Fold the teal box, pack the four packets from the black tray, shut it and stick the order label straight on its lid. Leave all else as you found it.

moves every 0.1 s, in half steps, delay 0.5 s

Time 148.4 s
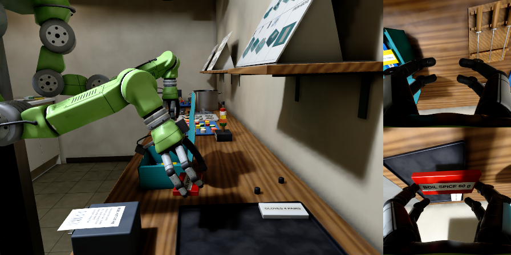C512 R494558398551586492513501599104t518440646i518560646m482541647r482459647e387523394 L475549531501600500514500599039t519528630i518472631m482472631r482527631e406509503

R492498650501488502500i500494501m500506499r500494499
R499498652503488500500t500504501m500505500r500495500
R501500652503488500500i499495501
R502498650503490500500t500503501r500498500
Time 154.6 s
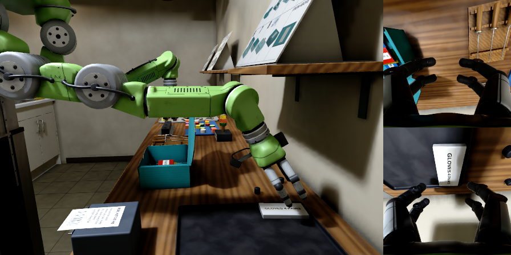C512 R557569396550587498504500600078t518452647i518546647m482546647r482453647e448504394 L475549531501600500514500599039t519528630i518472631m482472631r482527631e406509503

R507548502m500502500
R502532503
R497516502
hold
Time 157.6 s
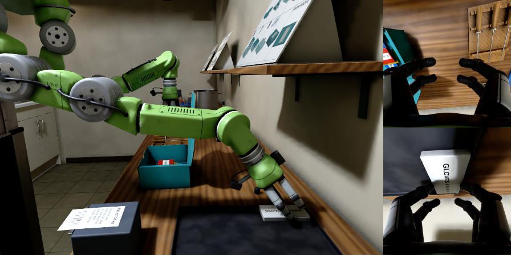C512 R559579395561579497505500600049t518467645i518533645m482523644r482477644e445511394 L475549531502600500514500599039t519528630i518472631m482472631r482527631e406509503

R492496483t500499500i500498500m500501500r500499500
R497498500t500501501i500504502m500506502r500494502
hold
Rt500501501
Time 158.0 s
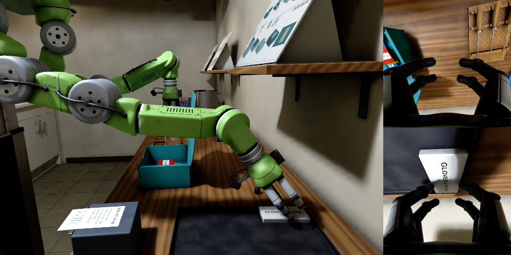C512 R558578394560580496505501600045t518468646i518529645m482525644r482475644e444512394 L475549531501600500514500599039t519528630i518472631m482472631r482527631e406509503

hold
hold
R497498492m500501500
R496498485
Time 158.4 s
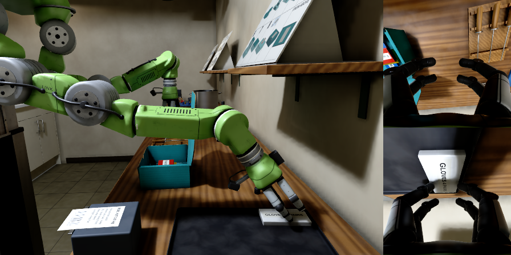C512 R557578392560580496505501600044t518469646i518529646m482528646r482471646e443512393 L475549531501600500514500599039t519528630i518472631m482472631r482527631e406509503

hold
R498500494
Ri500499500
R496498498
hold
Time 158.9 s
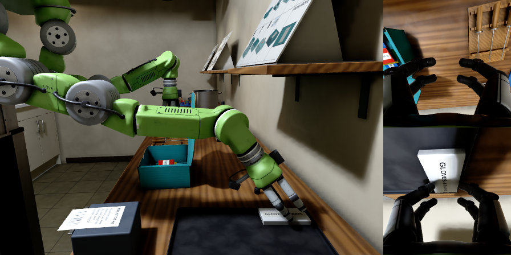C512 R557578392560580496505501600045t518469647i518530647m482530646r482470646e443513393 L475549531501600500514500599039t519528630i518472631m482472631r482527631e406509503

Ri500498499
Rt500497500i500501499m500503500r500496500
R496494495502500499500t500492500i500507499m500508500r500492500
R494490492506502498500t500496500i500503500m500503500r500497500
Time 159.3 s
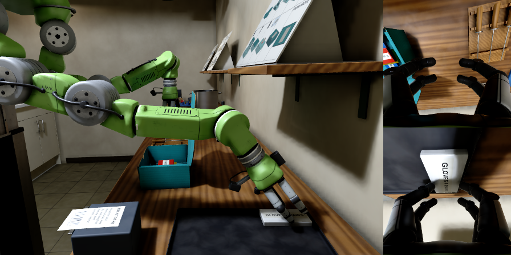C512 R557578391560580496505501600046t518469647i518531647m482530646r482470646e443513392 L475549531501600500514500599039t519528630i518472631m482472631r482527631e406509503

R493492488507502499500t500494500i500506500m500506500r500494500
R493496485509502498500t500498500i500503500m500503500r500497500
R493500478509500498500t500493500i500508500m500508500r500491500
R491502476510500500500t500498500i500503500m500503500r500497500
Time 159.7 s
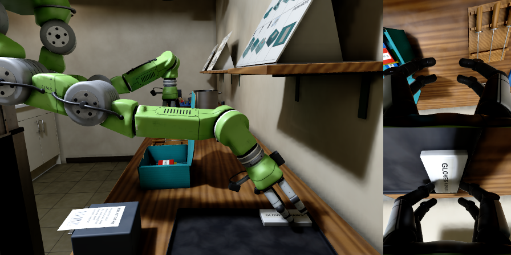C512 R557578390560580496505501600048t518468647i518532646m482532646r482468646e443513392 L475549531501600500514500599039t519528630i518472631m482472631r482527631e406509503

R493506482507500499500t500494500i500507500m500507500r500493500
R494512489504500499500t500490500i500510500m500510500r500490500
Rt500488500i500512500m500513500r500487500
R497502500i500510500m500509500r500491500
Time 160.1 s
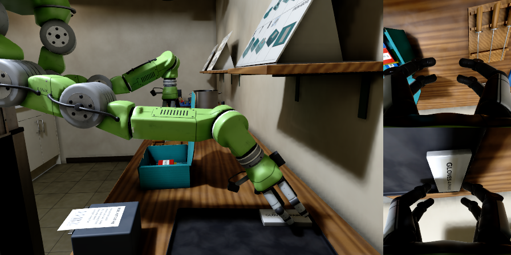C512 R556577387561579500507495600062t518461647i518539646m482539646r482461646e441514389 L475549531501600500514500599039t519528630i518472631m482472631r482527631e406509503

Rt500496500
Ri500502500
R497498500
R497500500503500500500
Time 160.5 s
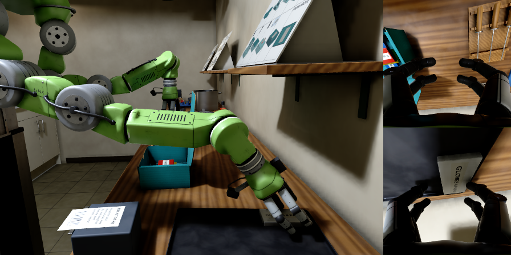C512 R555578385562579503506491599079t518452647i518547646m482547647r482453647e441514388 L475549531501600500514500599039t519528630i518472631m482472631r482527631e406509503

R499502498
R499504498504500499500
R499506498504500499500
R497508500
Rt501500500
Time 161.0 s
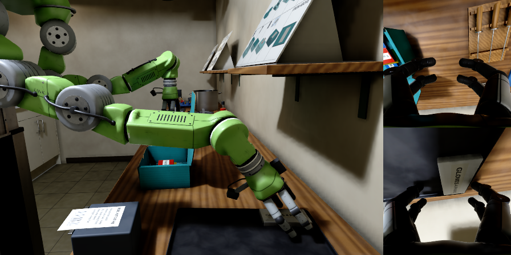C512 R555579385561579503506491599092t518446647i518554646m482554647r482446647e441515387 L475549531501600500514500599039t519528630i518472631m482472631r482527631e406509503

R497508500
hold
hold
hold
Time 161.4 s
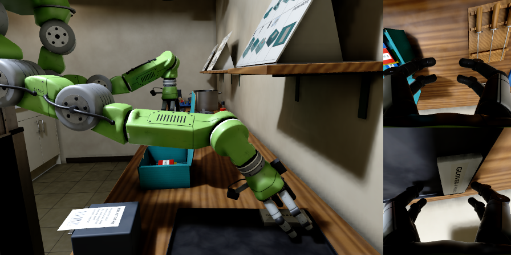C512 R555579385562579505507489599092t518446647i518554646m482554647r482446647e441514387 L475549531502600500514500599039t519528630i518472631m482472631r482527631e406509503

R497510500500500500500t501500500
R497510500498500501500
R497510500498498501500
hold
R496508501
Rt500502500i500497500m500498500r500503500
Rt500505501i500492501m500493501r500507501
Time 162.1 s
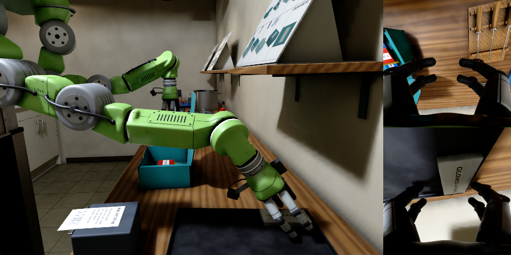C512 R555579385562579503507490599092t518446646i518554646m482554647r482446647e441514387 L475549531502600500514500599039t519528630i518472631m482472631r482527631e406509503

Rt500512501i500482500m500482500r500518500
Rt500519500i500475499m500475499r500524499
R497508500t501500500i500501500m500505500r500495500
Rt501492500i500507500m500514500
R495506497500500500500t501487500i500512500r500485500
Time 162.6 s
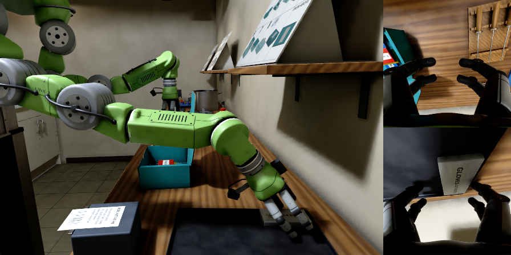C512 R555579385561579503506492599091t518446646i518554646m482553647r482447647e442514388 L475549531502600500514500599039t519528630i518472631m482472631r482527631e406509503

Rt501489499i500507499
R496508498t501495499i500498499m500499499r500501499
Rt501498500
Rt501500500m500498500
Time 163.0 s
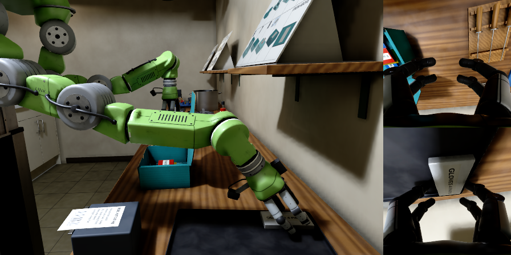C512 R556579385561579503506491599066t518459647i518542647m482536647r482464647e442514387 L475549531501600500514500599039t519528630i518472631m482472631r482527631e406509503

R496508501
Rt500505500i500496500m500496500r500503500
hold
Rt500506501i500494500m500495500r500505500
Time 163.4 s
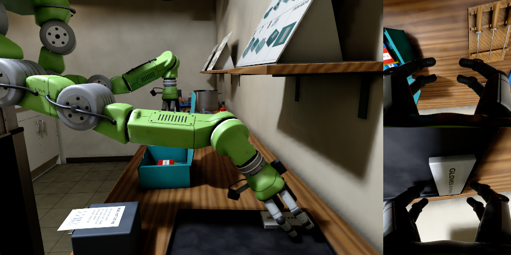C512 R556579385562579502506492599086t518448646i518551646m482549647r482451647e442514388 L475549531502600500514500599039t519528630i518472631m482472631r482527631e406509503

R496508501t500506501m500496500r500504500
R496508501501500502500t500511500i500494500m500495500r500505500
Rt501510500i500494500m500495500r500505500
Rt501504500
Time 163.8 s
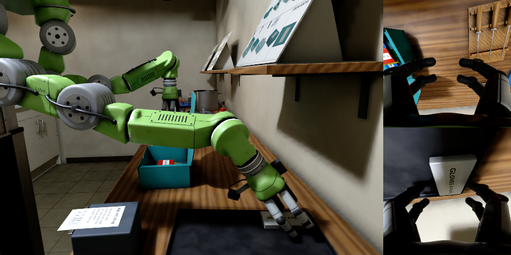C512 R556579385562579502506492600082t518449646i518547646m482547646r482453646e442514388 L475549531501600500514500599039t519528630i518472631m482472631r482527631e406509503

R494508499t501501500i500497500r500502500
Rt500511499i500483499m500485498r500515498
Rt500521497i500470495m500472494r500528494
Rt500522496i500466493m500471492r500529492
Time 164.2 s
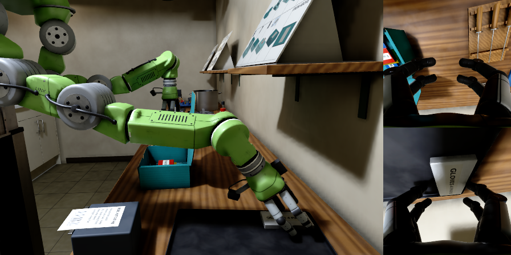C512 R556579385561579502506492599071t518457646i518544646m482541646r482458646e442514388 L475549531502600500514500599039t519528630i518472631m482472631r482527631e406509503

Rt500507499i500483497m500490498r500510498
Rt500508499i500485498m500503502r500497502
Rt500500501i500496501m500517506r500483506
Rt500499501i500497501m500515505r500484505
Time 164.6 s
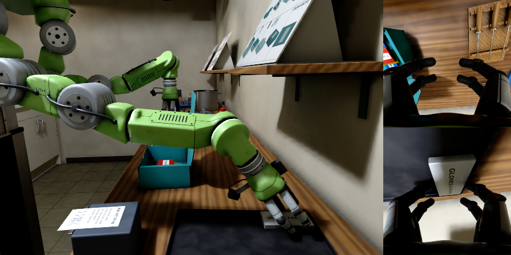C512 R556579385561579503506492599058t518465646i518539646m482531646r482468646e442514388 L475549531502600500514500599039t519528630i518472631m482472631r482527631e406509503

hold
hold
Rt500501500i500497500m500502500r500499500
R497510505
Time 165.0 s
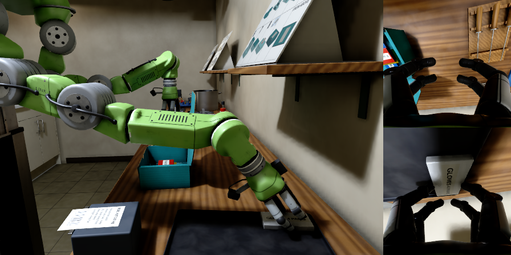C512 R556579385561579503507491599050t518469646i518535646m482516643r482484643e442514388 L475549531502600500514500599039t519528630i518472631m482472631r482527631e406509503

R498510517
R500510528
R500510536
R502508537
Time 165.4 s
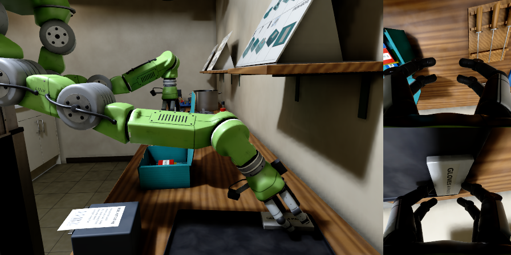C512 R556579385561579503507491599051t518468647i518535646m482529647r482470647e442514387 L475549531502600500514500599039t519528630i518472631m482472631r482527631e406509503

R502510537
R500510536
R499510534
R500504528498500501500t500501500
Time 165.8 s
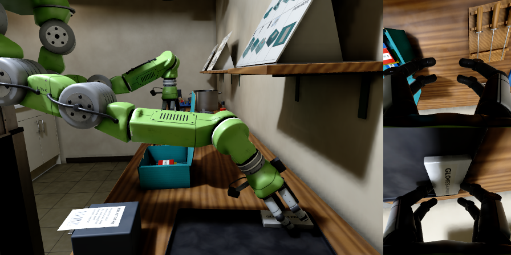C512 R556579388561579503506491599051t518466647i518533646m482530647r482470647e442514389 L475549531502600500515500599039t519528630i518472631m482472631r482527631e406509503

R498494517496500501500t500501500
R497486510493500501500t501507498i500493499m500491498r500509498
R498484514494500499500t501515497i500482497m500481495r500519495
R500482516494500499500t500522493i500470491m500471489r500529489
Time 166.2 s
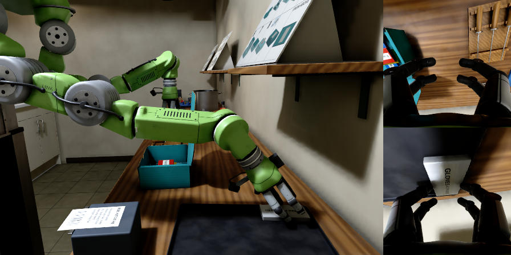C512 R557579395561579503506491599051t518466647i518533646m482530647r482470647e443513392 L475549531502600500514500599039t519528630i518472631m482472631r482527631e406509503

R498482517494500499500t500526491i500463486m500470486r500529486
R498482517493500501500i500463485m500481491r500519491
R497486518494502499500t500526492i500461484m500488495r500512495
R498488514494502499500t500518496i500469490m500496500r500504500
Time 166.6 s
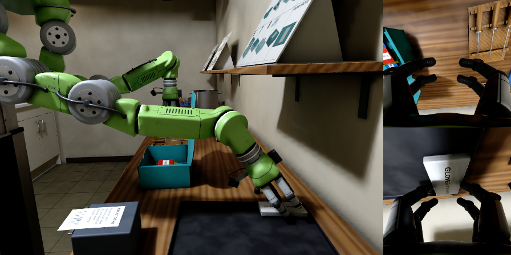C512 R558578399561579500506495600049t518467647i518532646m482525646r482475646e444512394 L475549531501600500514500599039t519528630i518472631m482472631r482527631e406509503

R498492507497500500500t500514497i500474493m500501502r500499502
Rt500512498i500476494m500503502r500497502
Rm500502501r500498501
Ri500477493
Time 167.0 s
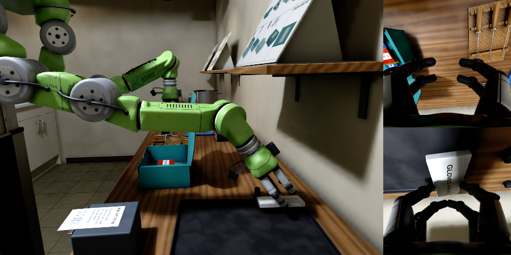C512 R558575403561579497506499600045t518471645i518532647m482505639r482495639e443511398 L475549531501600500514500599039t519528630i518472631m482472631r482527631e406509503

R497500500
R496500498t500513497i500479494
R490502485504500499500t500511497i500481494m500503501r500497501
R484506467510500500500t500510498i500482495m500504502r500496502
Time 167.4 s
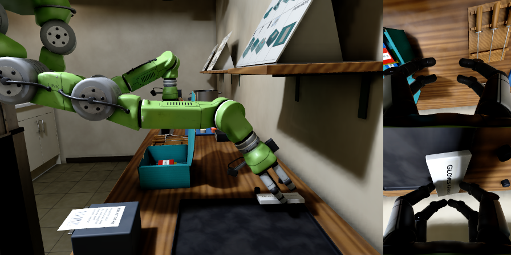C512 R558574404561579495506501600045t518470647i518532647m482508642r482492641e443511398 L475549531501600500514500599039t519528630i518472631m482472631r482527631e406509503

R480512462510500500500t500509498i500483496m500504502r500496502
R484516467510500500500i500484496m500504501r500497501
R484522474510500500500i500485496r500497501
R487520477509500498500t500507499i500488497r500498500
R490514487t500503500i500495499m500499500r500501500
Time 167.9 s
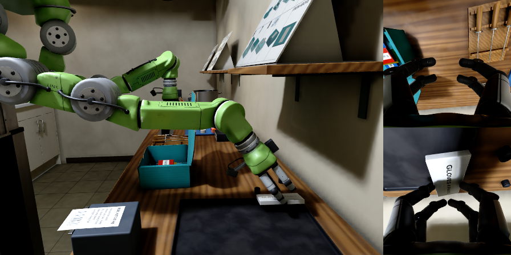C512 R558574403561579496507500600045t518470647i518532647m482509642r482491642e443512398 L475549531501600500514500599039t519528630i518472631m482472631r482527631e406509503

R492508493t500499500i500499500
Rt500498500i500501500m500499500r500500499
Rt500497500m500502500r500498500
Rt500497500i500502500m500503500r500497500
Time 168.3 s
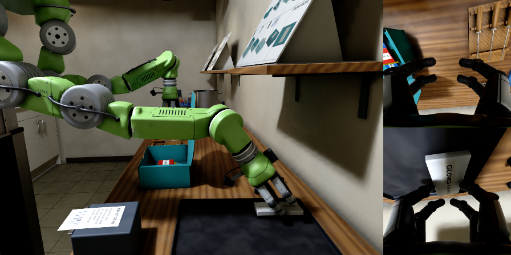C512 R554578396561579502507492599046t518470647i518532647m482513644r482487644e440515393 L475549531501600500514500599039t519528630i518472631m482472631r482527631e406509503

Rt500495500i500505500m500507501r500493501
R496506501t500491500i500511500m500520503r500480503
Rt500486500i500518500m500526503r500474503
Rt500491500i500518499m500522502r500478502
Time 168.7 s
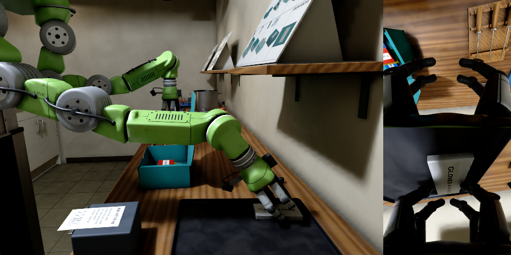C512 R554579395562578504507490599049t518469647i518534647m482513644r482487643e438516392 L475549531502600500514500599039t519528630i518472631m482472631r482527631e406509503

Rt501493499m500513500r500487500
Rt501495500i500499500r500494500
Rt501495500i500493501
R496504498496500501500i500491500
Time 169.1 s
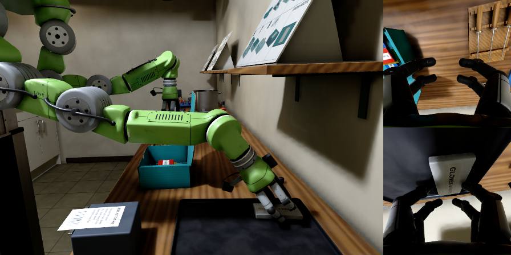C512 R554579394562578504507490599058t518463647i518537647m482521645r482479645e438516392 L475549531501600500514500599039t519528630i518472631m482472631r482527631e406509503

R496506498491500502500i500494500m500501500
R496506501487500503500
R496504501486500501500t501497500
hold
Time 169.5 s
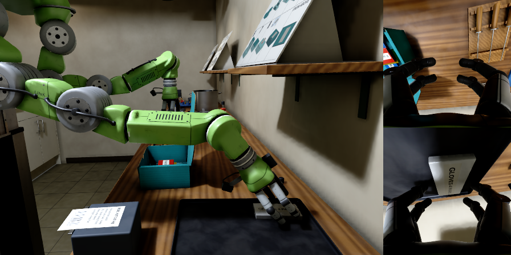C512 R553579395562579504506490599082t518455646i518554646m482543647r482457646e438516392 L475549531501600500514500599039t519528630i518472631m482472631r482527631e406509503

R498498501497500500500
R497498500t500501500
R497498500t499504500i500496500m500496500r500504500
R497498500t499510500i500488499m500488499r500512499
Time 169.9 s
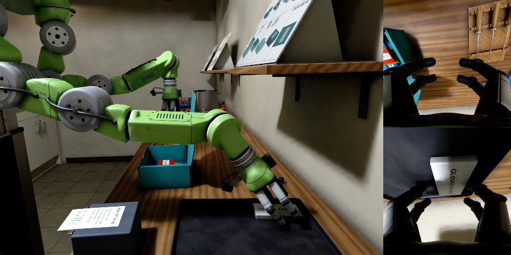C512 R553580395561579498506498600076t518453647i518545647m482544647r482456647e439516394 L475549531501600500514500599039t519528630i518472631m482472631r482527631e406509503

R498498504t500515499i500479497m500480497r500520497
R499498508t500514498i500481497m500481497r500519497
R501496507t500514498i500482497m500482497r500518497
Ri500485497m500490498r500510498
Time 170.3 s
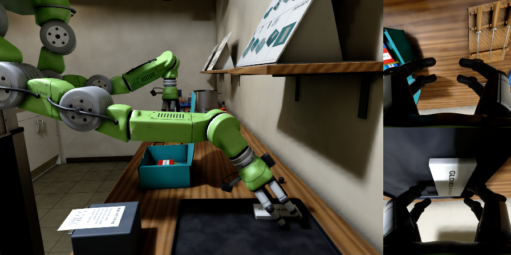C512 R553580395561579496506500600077t519451647i518545647m482544647r482456647e439516394 L475549531501600500514500599039t519528630i518472631m482472631r482527631e406509503

Ri500487498m500496500r500504500
Rm500500501r500500501
Rt500514498i500482497m500497500r500503500
Rt500512498i500482496m500497499r500502499
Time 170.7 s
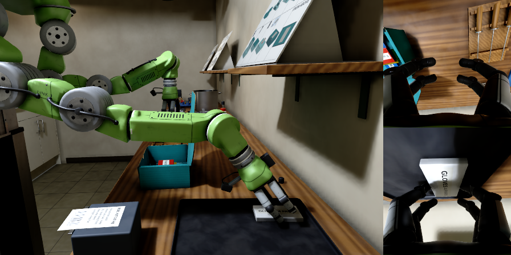C512 R553580396561579496506500600053t519462646i518532645m482527644r482474644e439516394 L475549531501600500514500599039t519528630i518472631m482472631r482527631e406509503

Rt500511499i500484497m500499500r500501500
Rt500509499i500486498m500503501r500497501
Rt500508499i500488498m500505502r500495502
Rt500506499i500490499m500506502r500494502
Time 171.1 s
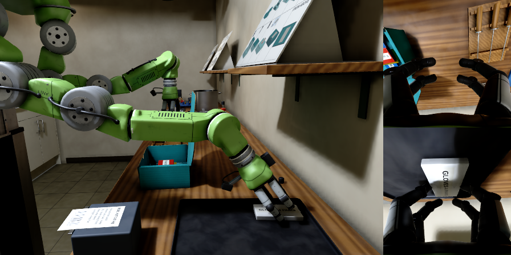C512 R553580396561579496506500600052t518464646i518533646m482518644r482482644e439516395 L475549531501600500514500599039t519528630i518472631m482472631r482527631e406509503

R497494500i500491498m500506501r500494501
R493458498m500503500r500497500
R485418497t500508498i500487497m500499499r500501499
R447416501t500511498i500483496m500494498r500506498
R405440506500498500500t500514497i500479495m500491497r500510497
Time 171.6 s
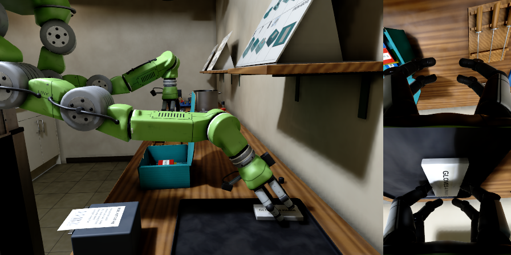C512 R553580396561579496506500600052t518464647i518533646m482518644r482482644e439516395 L475549531501600500514500599039t519528630i518472631m482472631r482527631e406509503

R373464511m500492498
R363472514500496500500i500481495m500496499r500504499
R359478513t500511498i500484496m500502501r500498501
R358478511t500509499i500487498m500506502r500494502
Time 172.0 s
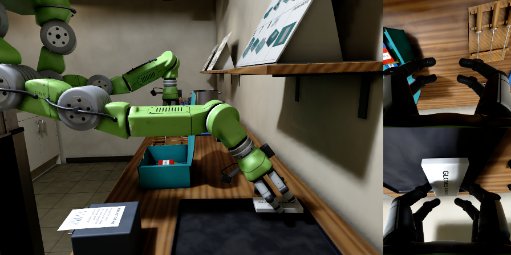C512 R552572396561579496506500600053t518464647i518533646m482522645r482478645e436515394 L475549531501600500514500599039t519528630i518472631m482472631r482527631e406509503

R355480511500498503500t500507499i500489498m500508502r500492502
R352482510500496503500i500491498m500507502r500493502
R368484526501496502500t500508499i500489498m500503501r500497501
R388486549501496502500t500511498i500484496m500497499r500503499
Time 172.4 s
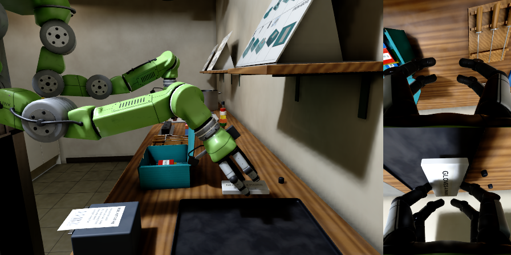C512 R529562398562579497505500600052t518464646i518532646m482514642r482487642e414523395 L475549531501600500514500599039t519528630i518472631m482472631r482527631e406509503

R418490583501496502500t500514497i500480495m500492497r500508497
R442494610500496503500m500492498
R461496631498494501500t500513498i500482496m500496499r500504499
R473498639500494500500t500511499i500483497m500501501r500499501
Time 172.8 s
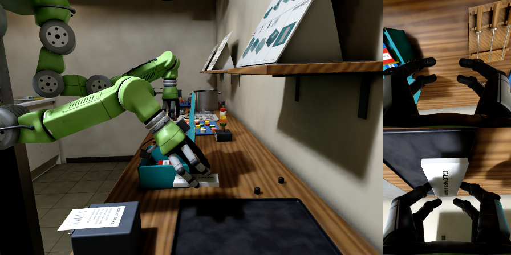C512 R500558401561579497503501600053t518464647i518533646m482521644r482479644e385525394 L475549531501600500514500599039t519528630i518472631m482472631r482527631e406509503

R482500647501494502500t500510499i500486497m500504502r500496502
R486500652501494502500t500508499i500488498m500506502r500494502
R489502650503494500500t500507499i500490498m500507502r500493502
R490506638t500506499i500491498m500506501r500494501
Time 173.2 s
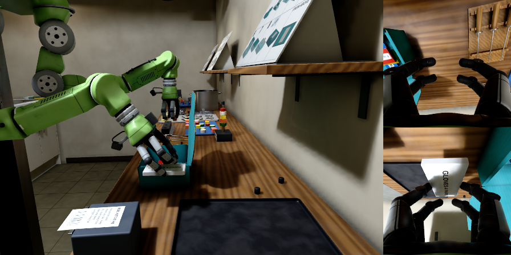C512 R481556416561579499501501600052t518464646i518532646m482516643r482485642e372524391 L475549531501600500514500599039t519528630i518472631m482472631r482527631e407509503

R494504592503496500500t500507499i500490498m500503500r500497500
R494500538t500509498i500486497m500498499r500502499
Rt500513498i500481496m500492498r500508498
R498498497t500514497i500479494m500490497r500510497
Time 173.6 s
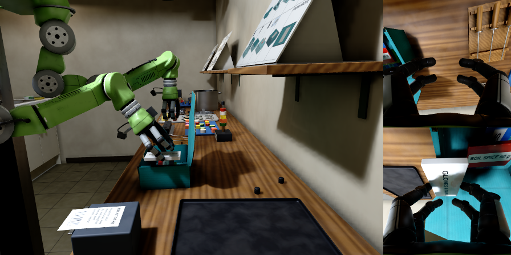C512 R478556446561579500497502600052t518464647i518532646m482518644r482482644e382523395 L475549531501600500514500599039t519528630i518472631m482472631r482527631e407509503

R500502497i500480495m500493498r500507498
R505532506t500511498i500483496m500499500r500501500
R512564516500498503500t500509499i500487498m500505502r500495502
R511572514t500507499i500490498m500508502r500492502
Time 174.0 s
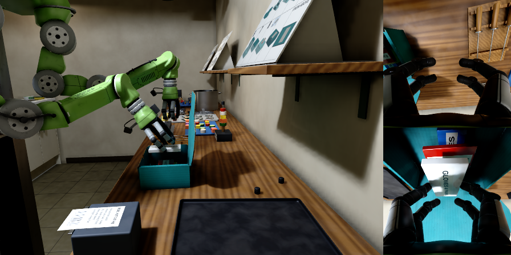C512 R477557466561579502495501600053t518464647i518533646m482522645r482478645e389523404 L475549531501600500514500599039t519528630i518472631m482472631r482527631e406509503

R507560505500500500500t500505500i500492499r500494502
R500536497t500502500i500497500m500499500r500501500
Rt500500499i500500499m500495499r500505499
Rt500499500i500501500m500496499r500504499
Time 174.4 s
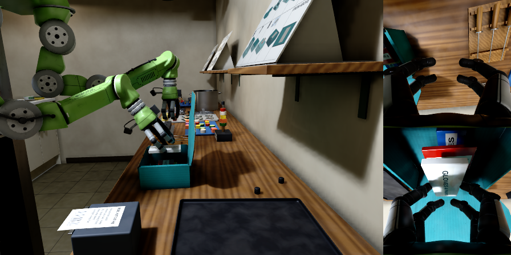C512 R477559466561579503495500600052t518464647i518532646m482514643r482486642e389523404 L475549531502600500514500599039t519528630i518472631m482472631r482527631e406509503

R499502498t500499500i500501500m500499499r500501499
Rt500498500i500502500m500502499r500498499
Rt500495499i500505500m500507500r500493500
Rt500489500i500512501m500520503r500480503
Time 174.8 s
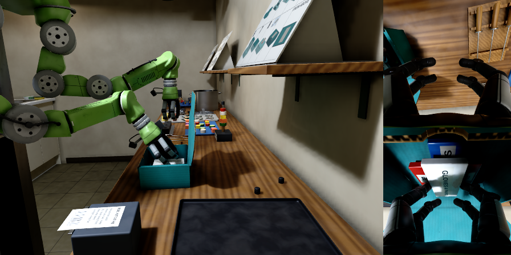C512 R479571468560580502495501600054t518463647i518533646m482520644r482480644e391526406 L475549531501600500514500599039t519528630i518472631m482472631r482527631e406509503

Rt500489500i500515500m500523503r500477503
Rt500496500i500515500m500518502r500482502
Rt500501500i500511500m500510501r500490501
Rt500503500i500507500
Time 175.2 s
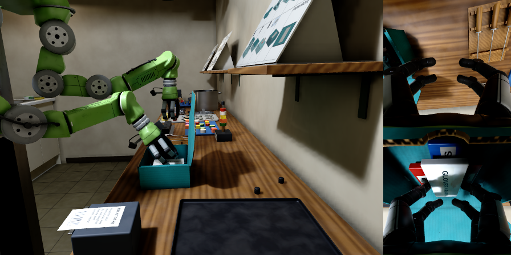C512 R479571468560580503495501600057t518461647i518534646m482517643r482483643e391526406 L475549531501600500514500599039t519528630i518472631m482472631r482527631e406509503

Rt500505500i500498500
Rt500505500i500492500m500495500r500505500
Rt500510500i500484500m500486499r500514499
Rt500513499i500477498m500481497r500519497
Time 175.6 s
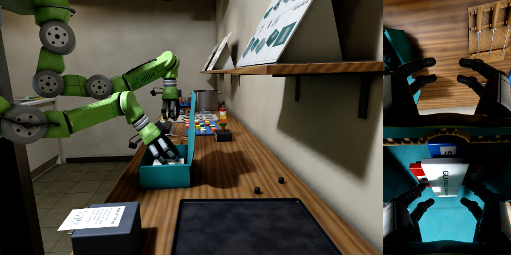C512 R479572468560580503495500600080t518451646i518548646m482540646r482460646e391526406 L475549531501600500514500599039t519528630i518472631m482472631r482527631e406509503

Rt500509499i500484499m500491499r500509499
R498500497t500501500i500497500m500503501r500497501
R498492497t500505499i500496500m500496500r500504500e500496500 L499490498e500492500
R499476498t500504500i500498500m500496500r500504500e500482500 L499474498e500476500
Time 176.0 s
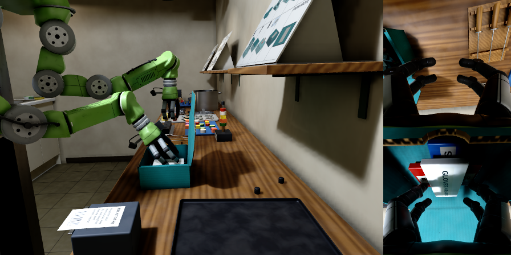C512 R479572468560580503495500600077t518455647i518548646m482542647r482458647e391526406 L475549531501600500514500599039t519528630i518472631m482472631r482527631e406509503

R499456498t500501500i500501500m500499500r500501500e501466502 L498456497e501460502
R497444500m500503501r500497501e501456502 L496446498e503452500
R497450500e500456500 L496450498e501454502
R499454498e500456500 L499454498e501456502
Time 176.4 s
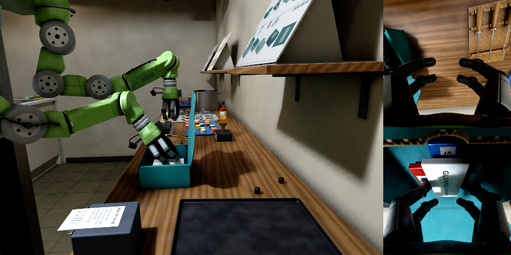C512 R479572468560580503495501600055t518463646i518534646m482529646r482471646e391526406 L475549531501600500514500599039t519528630i518472631m482472631r482527631e406509503

R499458498e500458500 L499458498e503458500
R499462498e500460500 L499462498e500462500
R499478498e500470500 L498478497e500476500
hold
